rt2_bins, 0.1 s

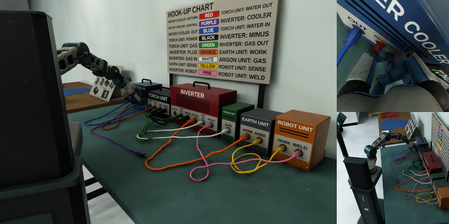R 681 -415 61, 14 -62 -77, -97 -23 1, 11, tips 0 -11 155, -12 0 129, 0 19 158, 24 0 97. Base. Camera -663 -192 391, 92 -28 -28, -30 -95 -2

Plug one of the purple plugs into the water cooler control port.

0 128 129 128 128 128 128 255 128 126 129 128 128 128 128 128 128 128 128 128 128 128 128
